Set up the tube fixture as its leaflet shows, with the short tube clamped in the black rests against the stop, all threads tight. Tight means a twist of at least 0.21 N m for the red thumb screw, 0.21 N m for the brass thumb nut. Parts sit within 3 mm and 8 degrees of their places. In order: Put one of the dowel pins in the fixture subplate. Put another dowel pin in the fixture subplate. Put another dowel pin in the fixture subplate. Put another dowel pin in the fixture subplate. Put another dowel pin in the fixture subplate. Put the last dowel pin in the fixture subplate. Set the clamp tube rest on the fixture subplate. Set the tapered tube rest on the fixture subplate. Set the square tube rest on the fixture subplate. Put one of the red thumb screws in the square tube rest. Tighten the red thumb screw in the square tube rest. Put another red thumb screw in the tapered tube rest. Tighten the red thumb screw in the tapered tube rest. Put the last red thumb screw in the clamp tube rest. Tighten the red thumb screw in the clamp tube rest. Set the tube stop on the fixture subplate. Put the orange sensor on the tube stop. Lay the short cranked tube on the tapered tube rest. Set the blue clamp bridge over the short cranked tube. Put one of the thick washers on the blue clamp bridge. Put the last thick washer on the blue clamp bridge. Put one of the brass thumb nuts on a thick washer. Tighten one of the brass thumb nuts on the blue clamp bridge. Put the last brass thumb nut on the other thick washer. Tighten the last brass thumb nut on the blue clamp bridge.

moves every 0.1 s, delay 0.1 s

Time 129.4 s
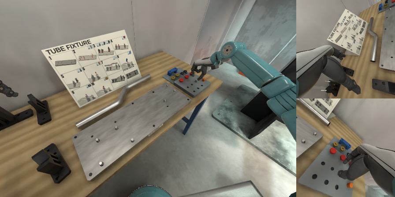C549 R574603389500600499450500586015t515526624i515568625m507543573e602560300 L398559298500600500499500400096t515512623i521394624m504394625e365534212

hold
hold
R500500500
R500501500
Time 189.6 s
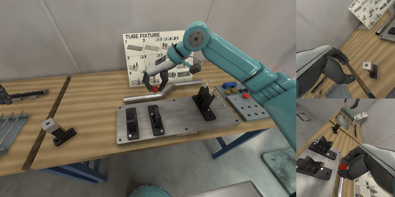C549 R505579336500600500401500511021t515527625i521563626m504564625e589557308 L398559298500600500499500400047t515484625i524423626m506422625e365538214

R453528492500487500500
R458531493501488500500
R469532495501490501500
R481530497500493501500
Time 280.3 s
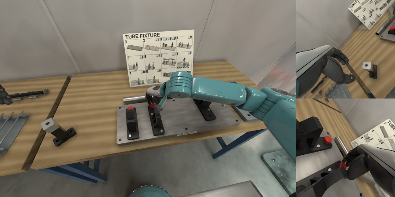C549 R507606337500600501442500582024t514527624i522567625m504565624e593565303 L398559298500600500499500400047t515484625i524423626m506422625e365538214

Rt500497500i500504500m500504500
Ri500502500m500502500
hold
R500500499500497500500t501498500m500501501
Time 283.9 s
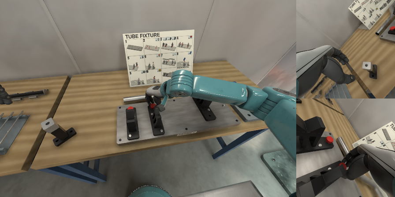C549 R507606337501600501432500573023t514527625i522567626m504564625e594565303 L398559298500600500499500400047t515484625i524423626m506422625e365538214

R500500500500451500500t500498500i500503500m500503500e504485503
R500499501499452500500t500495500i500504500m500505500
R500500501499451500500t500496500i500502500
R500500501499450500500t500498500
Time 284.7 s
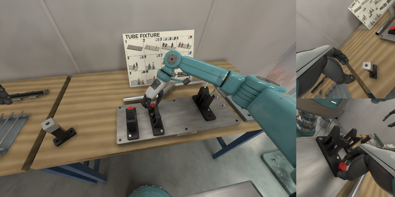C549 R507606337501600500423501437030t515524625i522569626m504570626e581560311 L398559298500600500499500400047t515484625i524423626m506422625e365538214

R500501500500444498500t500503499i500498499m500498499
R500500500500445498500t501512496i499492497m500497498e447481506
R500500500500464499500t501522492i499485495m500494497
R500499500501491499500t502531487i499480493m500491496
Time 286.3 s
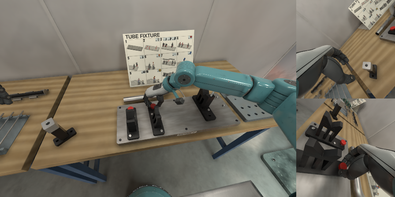C549 R507606337502600501408501538020t515530624i521565625m504564624e596558304 L398559298500600500499500400047t515484625i524423626m506422625e365538214

R500499501501546501500t502512497i499492498m500497499
R500499502501530501500t501502500i500499500m500499500
R500500502501514500500t500499500i500501500m500501500
Rt500499500i500502500m500502500
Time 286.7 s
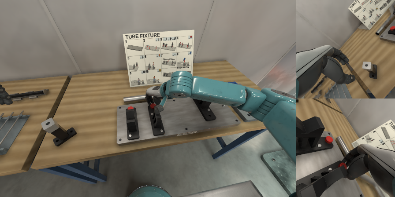C549 R507606337501600501441500581022t515528625i522566625m504564624e593566303 L398560298500600500499500400047t515484625i524423626m506422625e365538214

Rt500499499i500502500m500503500
Rt500499499i500503500m500503500
Rt500497499i500503500m500503500
hold
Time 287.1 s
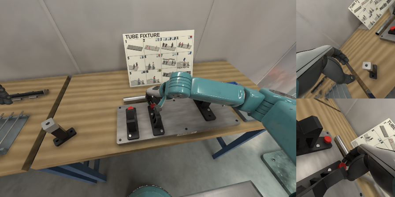C549 R507606337501600501443500582027t515525624i522569625m504567624e592566303 L398560298500600500498500400047t515484625i524423626m506422625e365538214

R500500499499491500500t500498500
R500500499499471499500m500501501
R500500500499455499500t500499501m500501501
R501500501499450500500m500501501
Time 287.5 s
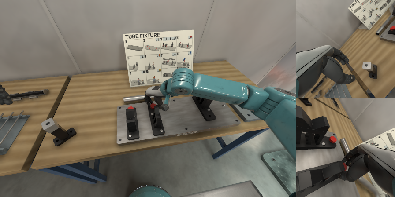C549 R507606337503600500416502555032t515523624i522570625m504570625e595563303 L398559298500600500498500400047t515484625i524423626m506422625e365538214

R500500501499451501500m500501500
R500499501499451501500
R500499501499449500500
R499500500500447500500
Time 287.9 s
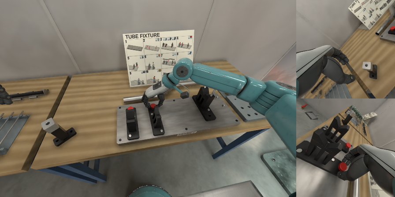C549 R507606337502600500400502494033t515522624i522570625m504570625e593561305 L398559298500600500499500400047t515484625i524423626m506422625e365538214

R499500500500445500500t500502500i500499500m500499500
R500500500499444500500t500506500i500495500m500495500e450491517
R500500500499444499500
R500500499500444499500t500505500i500495500m500495500
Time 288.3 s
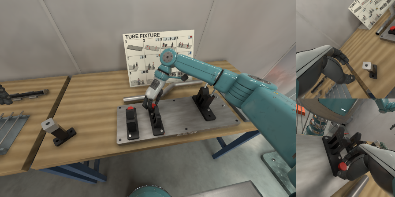C549 R507606337500600500436501423027t515526624i522568626m504568625e575559312 L398560298500600500499500400047t515484625i524423626m506422625e365538214

R500500499500445499500t501505499i499496499m500499500e447484507
R500500500500462498500t502518494i499489496m500496498
R500500501501488498500t503529488i499482493m501493496
R500500500501516499500t501527490i499483494
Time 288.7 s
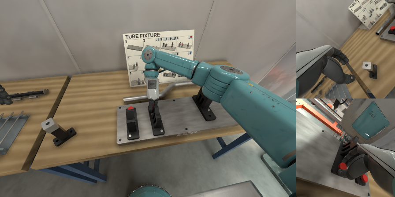C549 R507606337501600500494500400020t517530624i521565625m504564624e555554315 L398560298500600500499500400047t515484625i524423626m506422625e365538214

R500499500501539500500t501527490i499481494m500493498
R500499499501550500500e551508495
R500500500501553500500t502525491i499482494m500493498
R500500500500554500500t502523492i499484495m501494498
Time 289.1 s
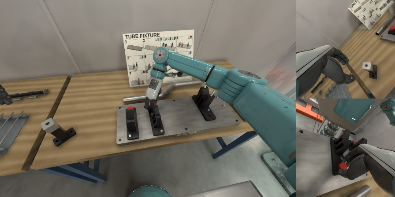C549 R507606337502600501441502419019t515530624i522565625m504564624e568556314 L398559298500600500498500400047t515484625i524423626m506422625e365538214

R500500500500554501500t502519494i499487496m501496499e550503485
R500500501501552501500t502517495i499489497m500497499
R500500501501550501500t502515496i499490497m500497499
R500500501500549501500t501513496i499491497
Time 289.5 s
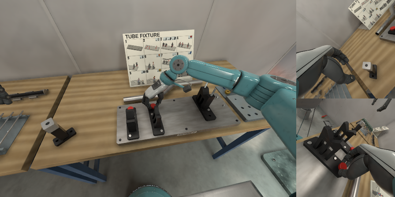C549 R507606337502600501401502485020t515529624i522565625m504564625e589558308 L398559298500600500498500400047t515484625i524423626m506422625e365538214

R500500500500548501500t501512496m500498499e516508488
R500500500500547501500t501512497i499492498e505526488
R500500501501550500500t502514496i499491498m500497499
R500500502501548500500t502510497i499494498m500498499e487521498
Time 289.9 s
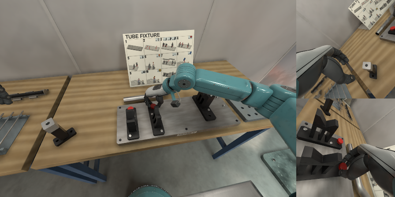C549 R507606337502600500420501561020t513530624i522565625m504565625e595564302 L398559298500600500499500400047t515484625i524423626m506422625e365538214

R500500502501532501500t501502500i500498500m500499500
R500500502501508501500t502499500i500501500m500501500
R500500501500478499500t502499500i500502500m500502500
R500501500499457499500t502499500i500502500m500503500
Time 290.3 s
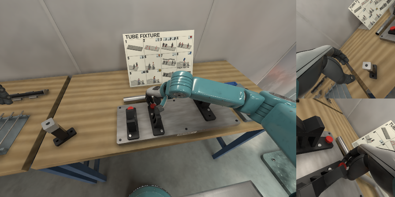C549 R507606337501600501435500576023t513527624i522566626m504565625e593568302 L398560298500600500498500400047t515484625i524423626m506422625e365538214

R500500500499450500500t501498500i500502500m500503500e508480504
R500499501499450500500t500496500i500503500m500504500
R500499501499451500500
R499500500499450501500
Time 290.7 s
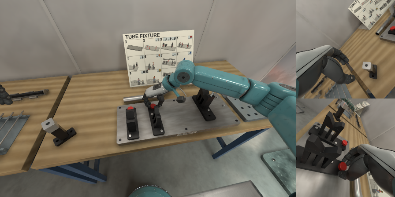C549 R507606337502600501401502514030t514525624i522569625m504569625e595561304 L398560298500600500499500400047t515484625i524423626m506422625e365538214

R499499500499448501500t501499500i499501500
R500499501500445500500t502501500i499499500
R499500500500444499500t501505501i499495500m500496501
R499500500500444499500t501505500
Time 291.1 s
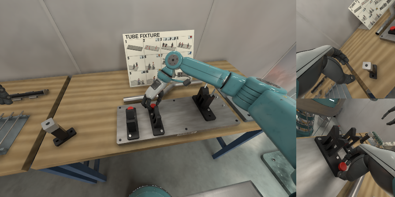C549 R507606337501600501420501440031t515524624i522570625m504570625e581561310 L398560298500600500499500400047t515484625i524423626m506422625e365538214

R500500500500444499500t500505500i500494500m500495500
R500500500500444499500t500504499i500497499m501499499e446480508
R500500500500460498500t501516496i499490497m501496498e463479505
R500499501501485498500t502526490i499484494m501494497
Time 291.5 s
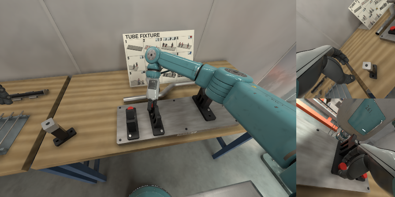C549 R507606337500600500488500401023t516527625i521566625m504565625e559556315 L398560298500600500499500400047t515484625i524423626m506422625e365538214

R501500500501510499500t502527490i499482494m500493498e509493502
R501500500501529500500t501527490i499481494m500493498
R500500499501538500500t502525491i499482494
R499500500500541500500t505524491i499484494
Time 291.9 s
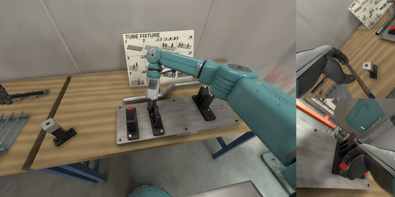C549 R507607337501600501467501406019t512530624i522564625m504564625e561553316 L398560298500600500498500400047t515484625i524423626m506422625e365538214

R499499501500541500500t508521493i499487496m500494498
R499499501501541501500t509516495i498490497m500495498
R499499501501533501500t505508498i499496499m500498499
R499499501500519501500t501500500i499500500m501500500
